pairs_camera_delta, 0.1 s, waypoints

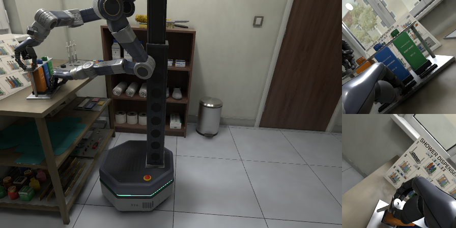R -668 -223 981, -5 89 45, -99 0 -12, 21, tips 15 28 125, 23 64 125, 6 65 125, -10 40 66, -21 39 59. L -637 -156 1154, -62 70 35, 79 55 28, 0, tips 12 -48 122, 21 -49 125, 4 -52 127, -12 -47 121, -28 -49 110. Base. Camera 1199, 5 -89 -45

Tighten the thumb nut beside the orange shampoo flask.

R: rotation rx=-0.4 ry=+8.9 rz=+4.3 grip=-19 thumb thumb_x=+4 thumb_y=+30 thumb_z=-13 index index_x=-2 index_y=-13 index_z=-5 middle middle_x=-1 middle_y=-13 middle_z=-6 ring ring_x=+0 ring_y=+0 ring_z=-3 little little_x=+0 little_y=+0 little_z=-3 | L: position x=+0 y=+4 z=+2 rotation rx=-0.1 ry=+0.1 rz=-0.3 thumb thumb_x=+3 thumb_y=+1 thumb_z=+1 index index_x=-1 index_y=+7 index_z=-3 middle middle_x=+0 middle_y=+5 middle_z=-2 ring ring_x=+0 ring_y=+0 ring_z=+1 little little_x=+0 little_y=+0 little_z=+0 | base forward=+1 left=+0 turn_left=+0.0
